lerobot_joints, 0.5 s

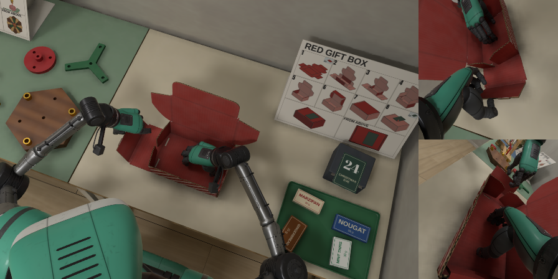R joints 57 41 -51 102 82 -72 -39, 487 -69 16, 1 1 -100, 11 99 1, 73, tips 15 2 124, 21 90 125, 4 89 125, -12 91 122, -28 91 108. L joints 45 43 -29 114 60 -86 -29, 508 173 62, 14 23 -96, -40 90 16, 24, tips 18 -21 105, 16 -76 108, 6 -44 75, -10 -40 66, -22 -39 59. Torso joints 180. Base. Camera 91 -219 1226, 38 12 -92, 34 -94 2
{"right_j1.pos": 56.9, "right_j2.pos": 40.6, "right_j3.pos": -50.7, "right_j4.pos": 101.7, "right_j5.pos": 82.0, "right_j6.pos": -71.5, "right_j7.pos": -39.2, "right_grip.pos": 76, "right_thumb_x.pos": 15.1, "right_thumb_y.pos": 1.6, "right_thumb_z.pos": 123.8, "right_index_x.pos": 20.6, "right_index_y.pos": 89.7, "right_index_z.pos": 125.4, "right_middle_x.pos": 4.0, "right_middle_y.pos": 88.6, "right_middle_z.pos": 124.7, "right_ring_x.pos": -12.2, "right_ring_y.pos": 91.5, "right_ring_z.pos": 122.0, "right_little_x.pos": -27.6, "right_little_y.pos": 91.3, "right_little_z.pos": 108.5, "left_j1.pos": 45.4, "left_j2.pos": 43.2, "left_j3.pos": -29.1, "left_j4.pos": 113.8, "left_j5.pos": 60.5, "left_j6.pos": -85.6, "left_j7.pos": -28.9, "left_grip.pos": 25, "left_thumb_x.pos": 17.7, "left_thumb_y.pos": -21.0, "left_thumb_z.pos": 105.0, "left_index_x.pos": 16.5, "left_index_y.pos": -75.6, "left_index_z.pos": 107.8, "left_middle_x.pos": 6.2, "left_middle_y.pos": -43.6, "left_middle_z.pos": 74.5, "left_ring_x.pos": -10.0, "left_ring_y.pos": -39.9, "left_ring_z.pos": 66.2, "left_little_x.pos": -21.6, "left_little_y.pos": -39.0, "left_little_z.pos": 59.3, "t1.pos": 180.5, "forward.pos": 0.0, "left.pos": 0.0, "turn_left.pos": 0.0}

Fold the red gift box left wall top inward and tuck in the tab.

{"right_j1.pos": 55.4, "right_j2.pos": 40.8, "right_j3.pos": -50.7, "right_j4.pos": 100.7, "right_j5.pos": 82.6, "right_j6.pos": -70.1, "right_j7.pos": -41.1, "right_grip.pos": 74, "right_thumb_x.pos": 15.3, "right_thumb_y.pos": 4.5, "right_thumb_z.pos": 124.4, "right_index_x.pos": 20.7, "right_index_y.pos": 89.8, "right_index_z.pos": 125.4, "right_middle_x.pos": 4.0, "right_middle_y.pos": 89.7, "right_middle_z.pos": 125.5, "right_ring_x.pos": -12.1, "right_ring_y.pos": 91.7, "right_ring_z.pos": 122.0, "right_little_x.pos": -28.2, "right_little_y.pos": 92.2, "right_little_z.pos": 108.0, "left_j1.pos": 39.4, "left_j2.pos": 47.1, "left_j3.pos": -21.8, "left_j4.pos": 112.1, "left_j5.pos": 69.1, "left_j6.pos": -80.3, "left_j7.pos": -35.0, "left_grip.pos": 27, "left_thumb_x.pos": 16.5, "left_thumb_y.pos": -18.2, "left_thumb_z.pos": 106.8, "left_index_x.pos": 16.5, "left_index_y.pos": -75.7, "left_index_z.pos": 107.7, "left_middle_x.pos": 6.2, "left_middle_y.pos": -43.6, "left_middle_z.pos": 74.8, "left_ring_x.pos": -9.7, "left_ring_y.pos": -40.0, "left_ring_z.pos": 66.6, "left_little_x.pos": -21.4, "left_little_y.pos": -39.1, "left_little_z.pos": 59.3, "t1.pos": 179.6, "forward.pos": 0.0, "left.pos": 0.1, "turn_left.pos": 0.0}
